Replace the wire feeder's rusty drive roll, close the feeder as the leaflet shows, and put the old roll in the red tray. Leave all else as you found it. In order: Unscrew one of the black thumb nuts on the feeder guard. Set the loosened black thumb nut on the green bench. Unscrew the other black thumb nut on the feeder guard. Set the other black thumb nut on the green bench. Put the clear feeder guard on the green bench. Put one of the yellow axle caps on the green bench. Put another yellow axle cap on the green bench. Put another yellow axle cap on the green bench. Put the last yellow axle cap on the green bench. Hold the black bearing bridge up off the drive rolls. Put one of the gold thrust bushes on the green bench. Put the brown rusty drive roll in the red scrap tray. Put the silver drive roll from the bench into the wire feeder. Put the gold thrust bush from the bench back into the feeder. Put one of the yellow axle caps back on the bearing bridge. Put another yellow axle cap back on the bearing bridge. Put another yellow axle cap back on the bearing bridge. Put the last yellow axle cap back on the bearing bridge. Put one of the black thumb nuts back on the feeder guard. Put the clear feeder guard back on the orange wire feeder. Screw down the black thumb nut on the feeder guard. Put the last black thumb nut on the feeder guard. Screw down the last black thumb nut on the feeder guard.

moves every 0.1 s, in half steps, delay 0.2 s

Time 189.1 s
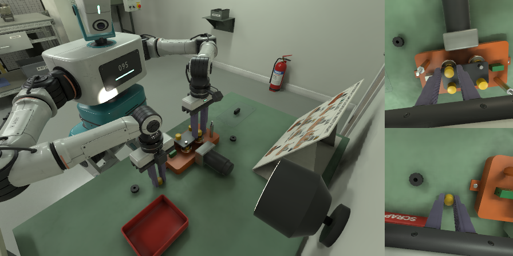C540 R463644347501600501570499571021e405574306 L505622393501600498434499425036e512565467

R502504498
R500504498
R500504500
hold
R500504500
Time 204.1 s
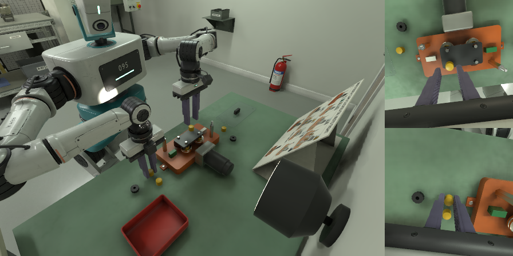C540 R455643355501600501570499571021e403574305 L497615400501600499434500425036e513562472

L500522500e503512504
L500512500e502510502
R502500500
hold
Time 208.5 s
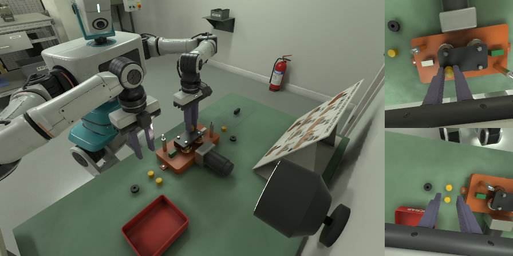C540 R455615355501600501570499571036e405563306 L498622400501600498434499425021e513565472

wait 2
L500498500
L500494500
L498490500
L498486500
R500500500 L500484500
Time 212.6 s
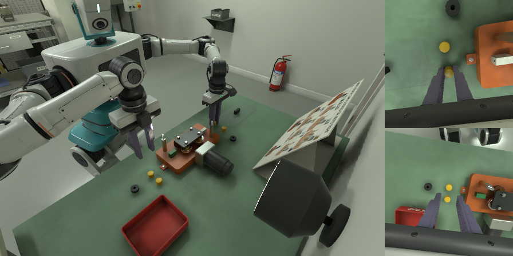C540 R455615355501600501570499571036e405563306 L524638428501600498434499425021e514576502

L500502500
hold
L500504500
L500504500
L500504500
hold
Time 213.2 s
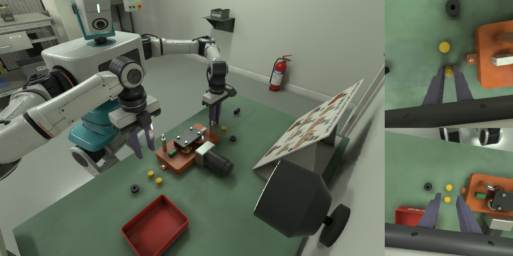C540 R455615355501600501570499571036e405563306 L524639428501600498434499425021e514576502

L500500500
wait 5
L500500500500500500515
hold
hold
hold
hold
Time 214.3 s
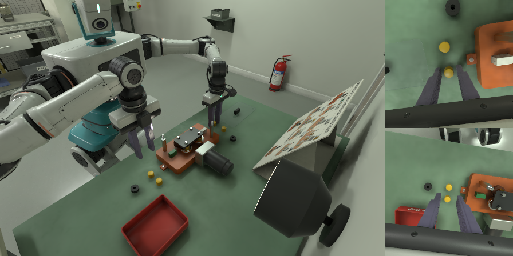C540 R455615355501600501570499571036e405563306 L524639428501600498434499425036e514576502

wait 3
L500496500
L502490500
L502480500
L500466500
L500454500
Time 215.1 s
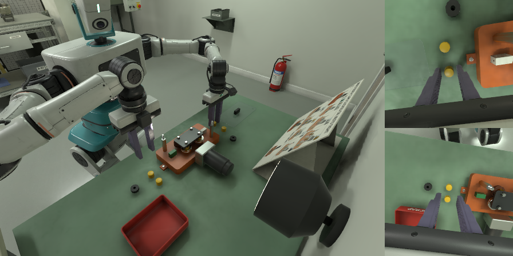C540 R455615355501600501570499571036e405563306 L524637428501600498434499425036e514575502

L500442500
L500436500
L502430500
L500434500
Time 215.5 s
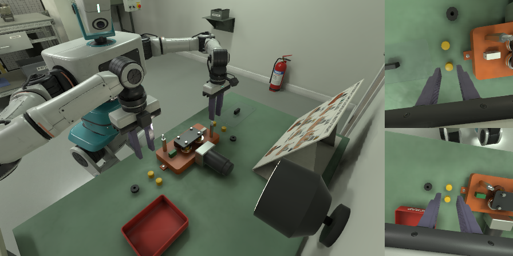C540 R455615355501600501570499571036e405563306 L524624428501600498434499425036e514570502

L498444500
L498456500
L498468498
L500480500
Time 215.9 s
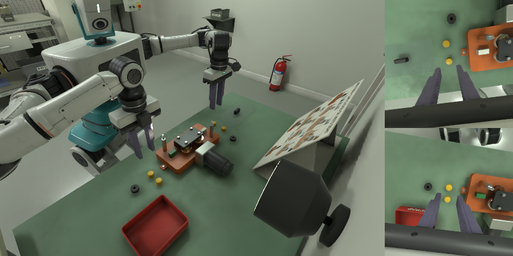C540 R455615355501600501570499571036e405563306 L524611428501600498434499425036e514565501

L500492500
hold
hold
L497500494500500500540
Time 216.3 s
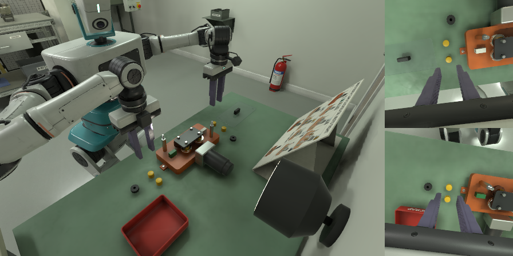C540 R455615355501600501570499571036e405563306 L524609428501600498434499425036e514563500

L492500489500500500540
L484500481500500500540
L476498470500500500540
L468496460500500500540e501482465
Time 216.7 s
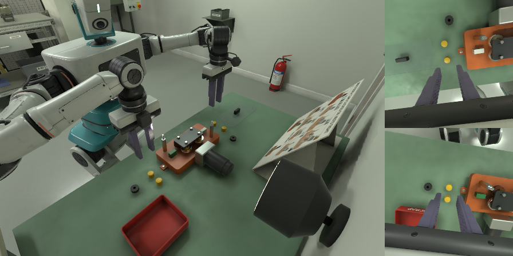C540 R455615355501600501570499571036e405563306 L522609425501600498434499425036e514563498

L462496450500500500540e498468460
L454496442500500500540e497474445
L448496433500500500537e496482438
L445496427
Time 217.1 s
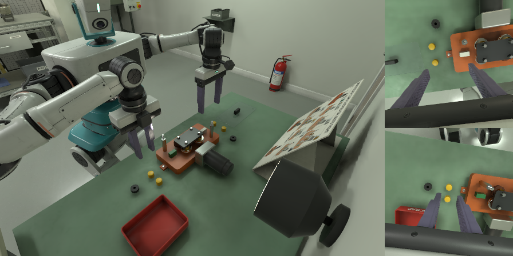C540 R455615355501600501570499571036e405563306 L513608414501600499434500425112e514558488

L443496426
L442498424
L445506425
L461532448
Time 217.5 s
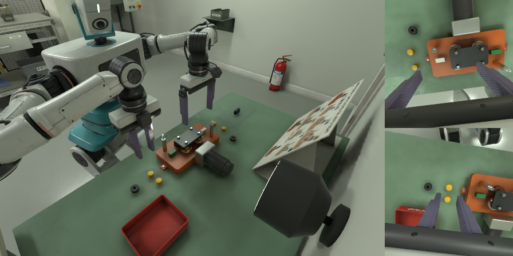C540 R455615355501600501570499571036e405563306 L501607398501600499434500425128e511556470

L479558476
L493564493
L497556496
L500544498
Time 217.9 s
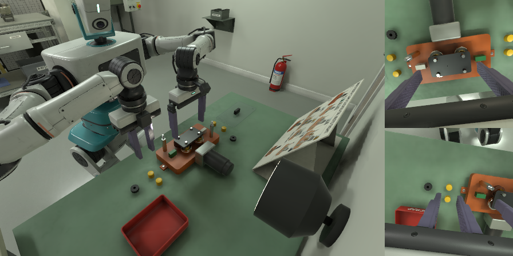C540 R455615355501600501570499571036e405563306 L495618390501600499434500425128e510560463

L502532500
L500520500
L500512500
hold
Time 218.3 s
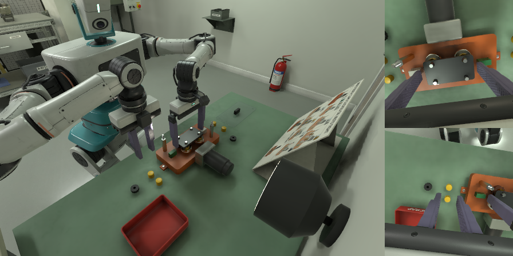C540 R455615355501600501570499571036e405563306 L495625390501600499434500425128e511564463

hold
hold
L500500498500500500460
L499502496500498500460
L499502496500498500460
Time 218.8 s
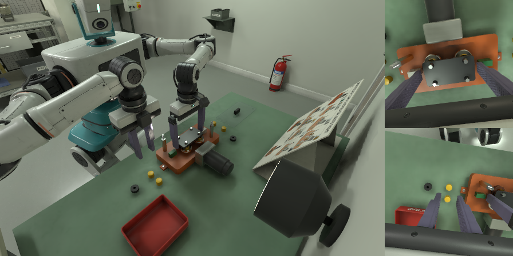C540 R455615355501600501570499571036e405563306 L495626390501600499434500425128e511564463

L500502498500500500460
L500500498500500500490
L500500500500500500490
L500500500500500500490
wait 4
L500498500
L500494500
L500490500
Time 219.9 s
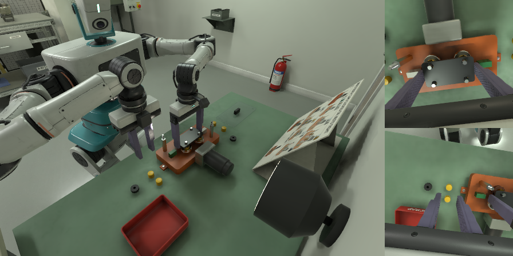C540 R455615355501600501570499571036e405563306 L495626390501600499434500425111e510564462

L500490500
L500490500
L500488500
L500488500
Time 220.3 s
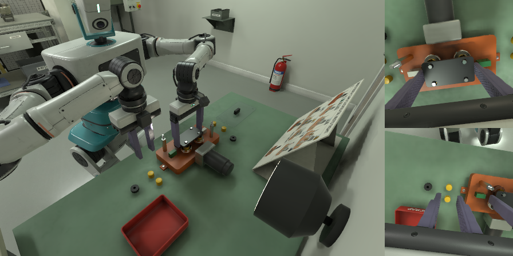C540 R455615355501600501570499571036e405563306 L495624390501600499434500425111e510563462

L500488500
L500490498
L500490498
L500492500
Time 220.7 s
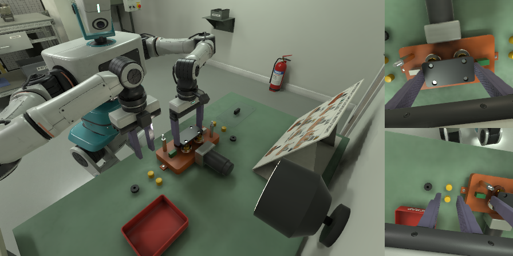C540 R455615355501600501570499571036e405563306 L495622390501600499434500425111e510562462

hold
hold
hold
R500500500500500500503 L500492500
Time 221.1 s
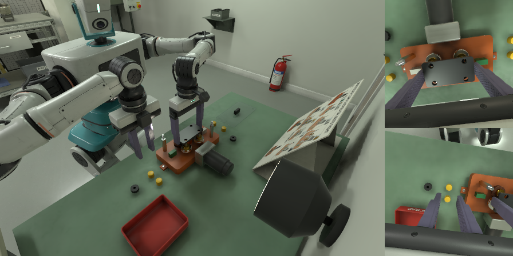C540 R455615355501600501570499571036e405563306 L495621389501600499434500425111e510562462

L500482500
L500470500
L502462502
L507450505
L514446511
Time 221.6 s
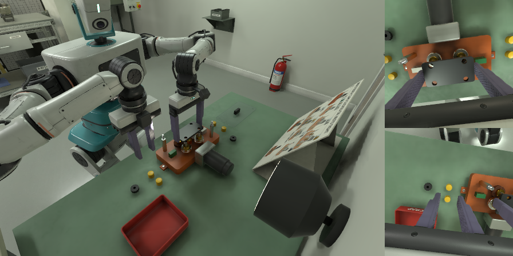C540 R455615354501600501570499571039e405563306 L495616389501600499434500425111e510559462

R503500506 L538462527
R508500511 L562484545
R514500520 L574494555
R520498527 L573498559
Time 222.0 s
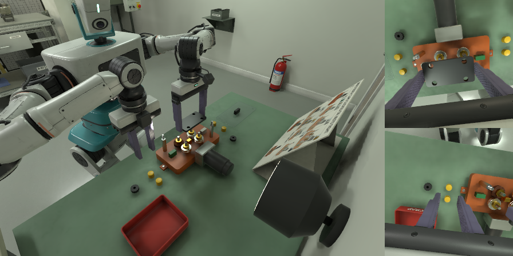C540 R455615355501600501570498571039e406563306 L501607394501600499434500425111e511556469

R527498535 L575500559
R533496542 L578502556
R539496552 L576502552
R546498558 L570500545
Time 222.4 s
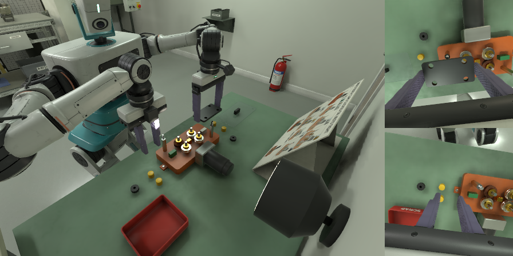C540 R460615362501600501570499571039e416561310 L518607407501600498434499425111e514558482

R549498564 L559500539500500498500
R550498568 L547500533
R548504566e558488548 L538498525
R544514559 L528496519
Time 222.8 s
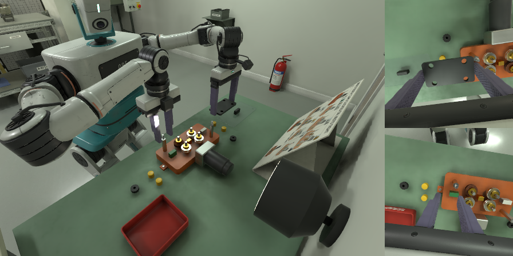C540 R470614375501600500570499571039e431559320 L532607417501600498434499425111e514559489

R527536535 L519498513
R511554514 L510498508
R502556502
R498550498 L500498500
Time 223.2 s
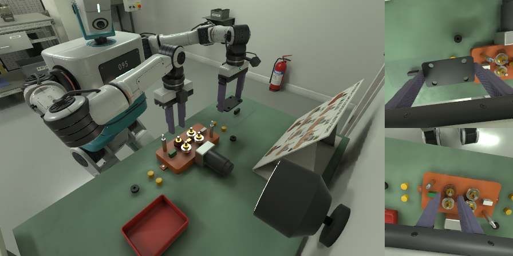C540 R478620386501600500570499571039e439561326 L538607421501600498434499425111e514559491

R498538498
R500526498
R502516498
R500510498
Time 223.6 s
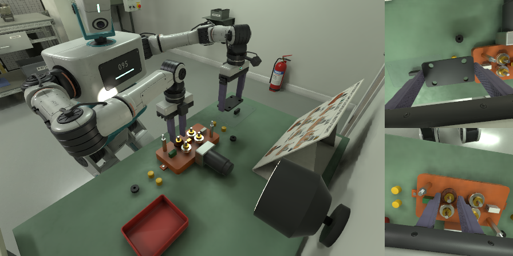C540 R478630386501600501570499571039e438566325 L538607421501600498434500425111e514559491

hold
hold
hold
R500502502498500500493
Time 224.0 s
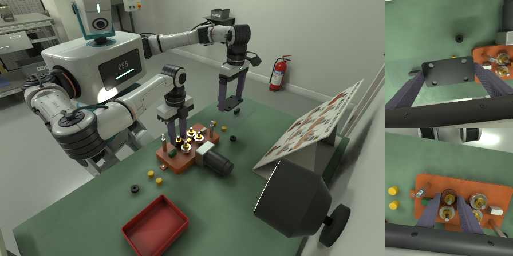C540 R478632385501600501570499571039e438567325 L538607421501600498434500425111e514559491

R503506504
hold
R500502500500500500493
hold
R500500500500500500493
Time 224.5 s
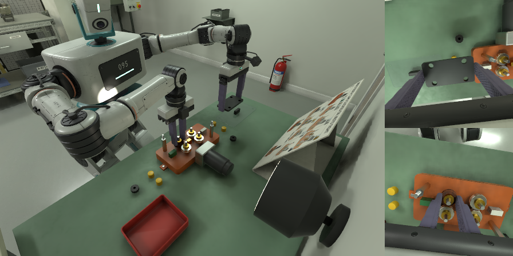C540 R479632386501600500570499571025e439567326 L538607421501600498434500425111e514559491

hold
hold
R500498500
R500494500500500500493
R500490500500500500504
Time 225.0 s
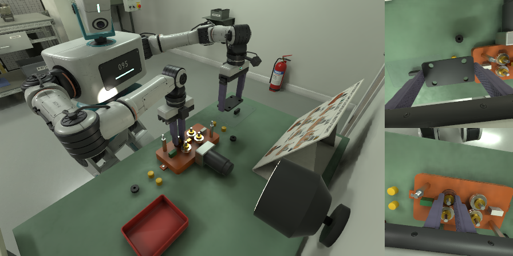C540 R478632386501600500570499571023e439567326 L538607421501600498434500425111e514559491

R500488500
R500490500
R500490500
R500490500
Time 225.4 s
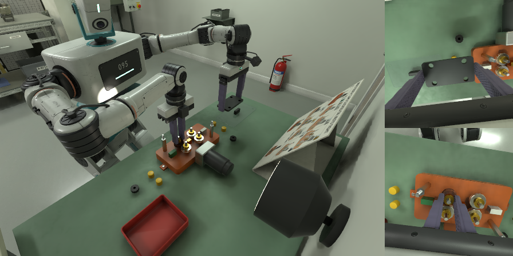C540 R479630386501600500570499571023e439566326 L538607421501600498434500425111e514559491

R500490500
R500490500
R500490500
R498488500
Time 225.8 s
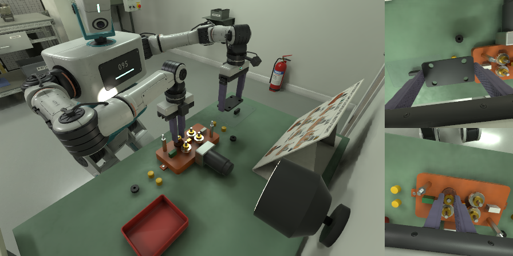C540 R478628386501600500570499571023e439565326 L538607421501600498434500425111e514559491

R498488500
R500490500
R500492500
R500494500
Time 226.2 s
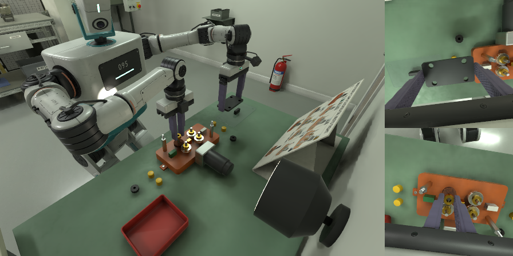C540 R478626386501600500570499571023e439564326 L538607421501600498434500425111e514559491

R500496500
hold
hold
R500494500
